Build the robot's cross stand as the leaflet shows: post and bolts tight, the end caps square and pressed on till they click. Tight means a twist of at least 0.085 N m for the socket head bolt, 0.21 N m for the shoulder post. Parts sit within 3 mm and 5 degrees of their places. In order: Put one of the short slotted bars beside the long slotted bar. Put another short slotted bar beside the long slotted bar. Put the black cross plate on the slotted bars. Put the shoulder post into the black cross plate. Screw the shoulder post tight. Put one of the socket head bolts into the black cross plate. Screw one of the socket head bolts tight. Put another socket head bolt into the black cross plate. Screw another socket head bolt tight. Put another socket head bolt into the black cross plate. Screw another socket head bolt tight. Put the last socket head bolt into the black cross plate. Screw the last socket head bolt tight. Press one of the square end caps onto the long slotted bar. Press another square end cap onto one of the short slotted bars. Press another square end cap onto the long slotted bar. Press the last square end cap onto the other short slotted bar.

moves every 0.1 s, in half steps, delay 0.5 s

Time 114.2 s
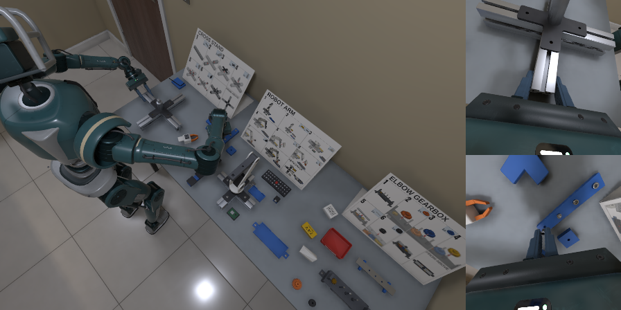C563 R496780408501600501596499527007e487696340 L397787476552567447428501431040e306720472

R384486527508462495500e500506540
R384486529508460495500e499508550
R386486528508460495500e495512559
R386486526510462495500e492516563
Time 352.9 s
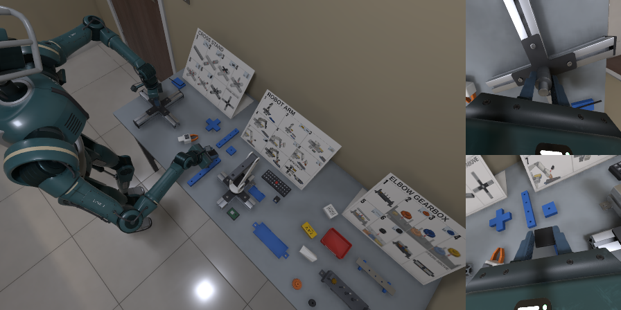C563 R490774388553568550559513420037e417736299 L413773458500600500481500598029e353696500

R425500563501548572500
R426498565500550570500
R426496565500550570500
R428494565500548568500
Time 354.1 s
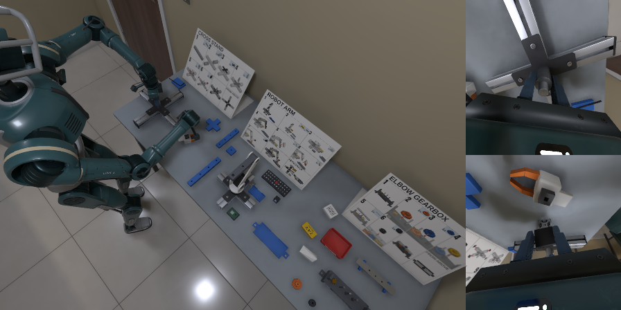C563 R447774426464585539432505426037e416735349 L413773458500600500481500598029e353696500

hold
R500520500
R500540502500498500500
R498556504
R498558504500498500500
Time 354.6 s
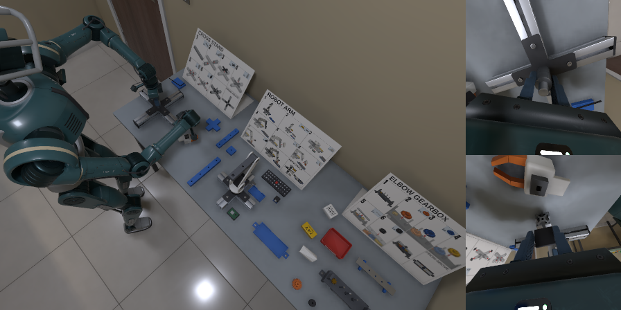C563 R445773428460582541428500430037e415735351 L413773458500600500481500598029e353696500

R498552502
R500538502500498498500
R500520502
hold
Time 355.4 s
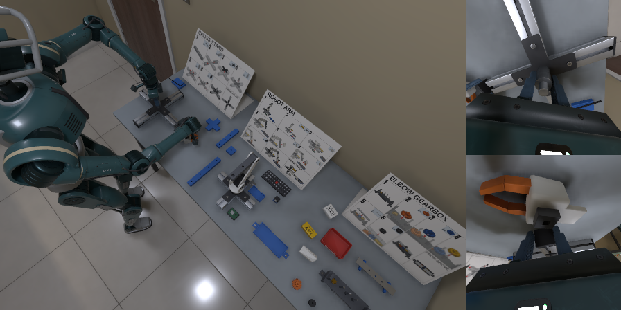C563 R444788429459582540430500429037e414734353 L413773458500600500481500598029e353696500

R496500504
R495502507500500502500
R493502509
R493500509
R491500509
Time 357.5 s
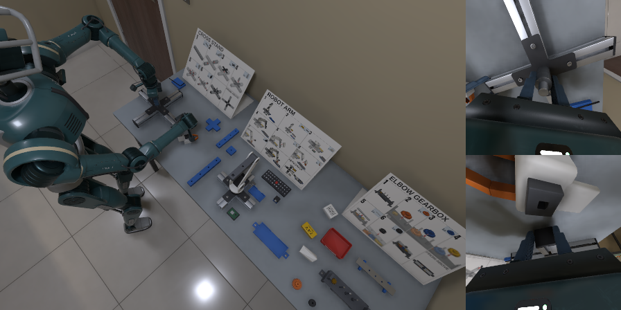C563 R440789433460583539430500429037e412735356 L412773459499600500481500598029e352696501

R513502487
hold
hold
R500500500500500500500 L500494500500498500500
hold
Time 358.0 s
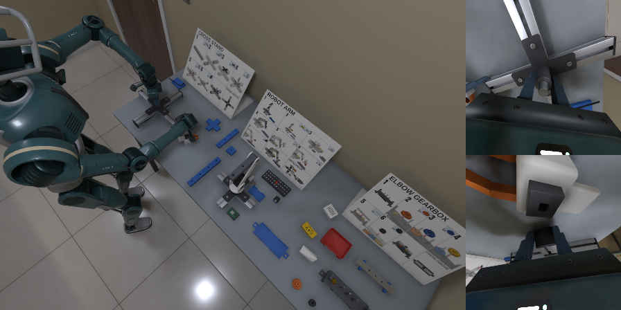C563 R440789433459582540430500429037e412735356 L412773459499600500481500598029e352696500

hold
L500494500500500500500
L500492500
hold
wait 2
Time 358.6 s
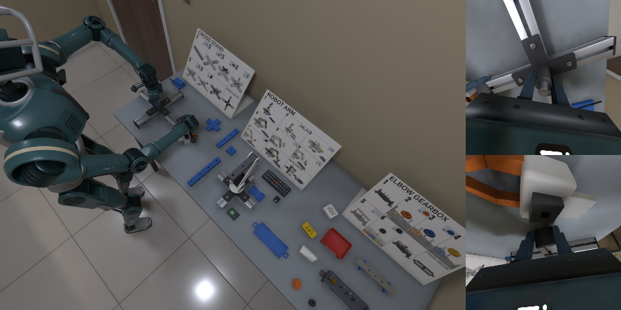C563 R441789432458581540430500429037e413735356 L413773458499600500480500598029e353696500

R500500500500500500522 L500492500500498500531
L500500498500500500500
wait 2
R500500500
hold
L498500500
R504484496 L498486502500502500500
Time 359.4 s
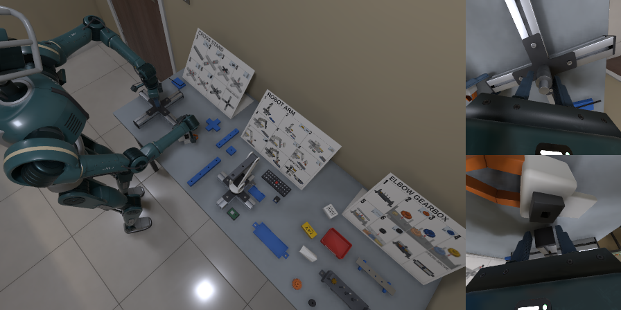C563 R441789432458581540430500428052e413734356 L413772458500600500480500598043e353696500

R511462489 L498462502500504500500
R516440478499498494500 L500438502500502498500
R513428471499492488500 L500428502
R510434457496482478500 L495436512502494496500
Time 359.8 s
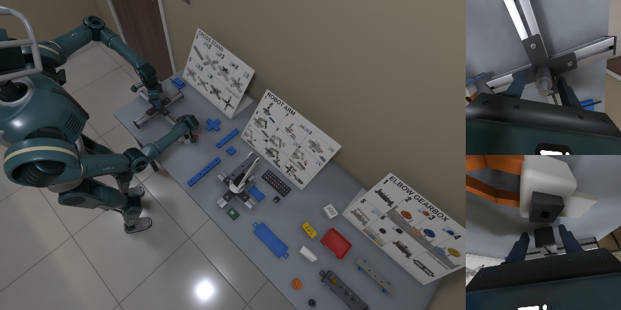C563 R441789432458581540430500429059e413734356 L413773458500600500480500598060e353696500

R507446445495472468500 L484452526503486494500
R506454429494464454500e522510430 L472466547507474487500
R505452417493456444500e539498404 L460476566510464479500
R506450409491450441500e554478389 L451478579512456475500
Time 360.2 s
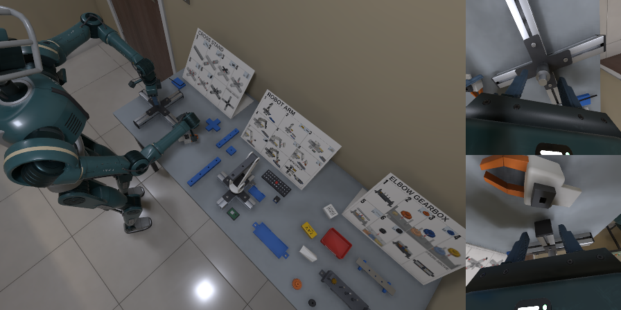C563 R444780429460583540431502428059e414735353 L413764458500600500482500598060e352693501

R506448409490448439500e548468391 L446478587512452473500
R508448413491450443500e543458396 L453480579512458477500
R507450421493454446500e535454404 L465486557509470483500
R508460435494464456500e523462422 L481492532505482491500
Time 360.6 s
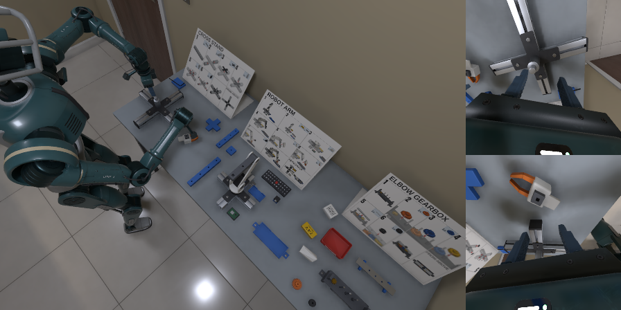C563 R445768416477593530449515415059e417738343 L409754466507600504469498595060e344689504

R506470455495474468500
R504482476496484482500
hold
R502500498
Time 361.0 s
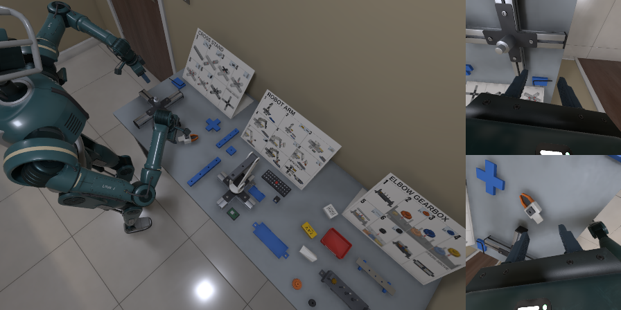C563 R447757398509597521491522403059e426732320 L399750482522596516441500581060e321685506

hold
hold
hold
hold
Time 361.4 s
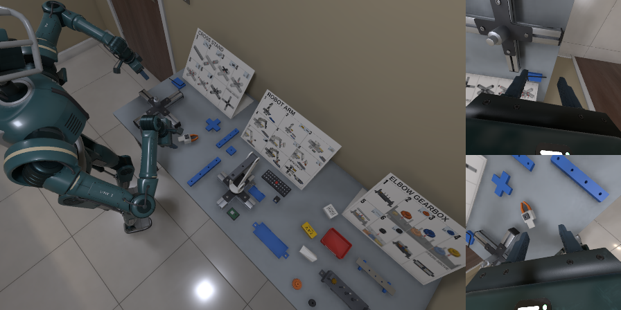C563 R448752390525594522512519403059e429726308 L398749485523595519437500578060e316685506

hold
hold
hold
hold
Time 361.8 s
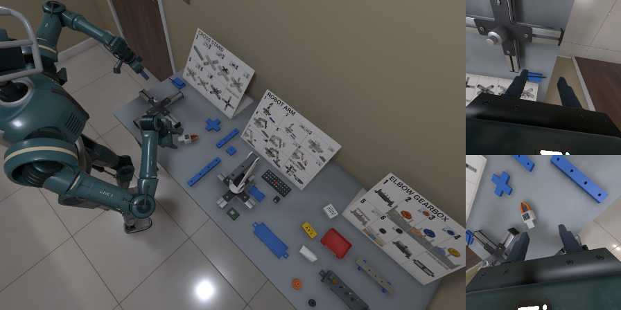C563 R448752390525594522512519403059e429726308 L398749485523595519437500578060e316685506

hold
hold
hold
hold
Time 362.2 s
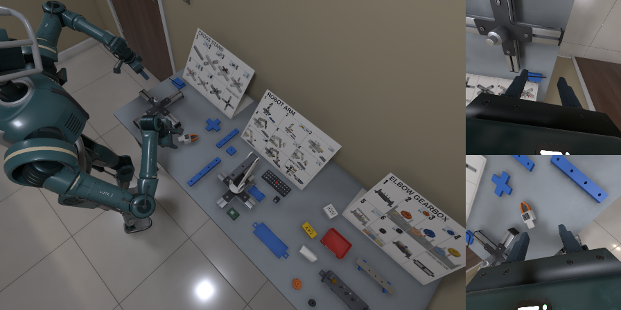C563 R448752390525594521512519403059e429726308 L398749485523595519437500578060e316685506

done
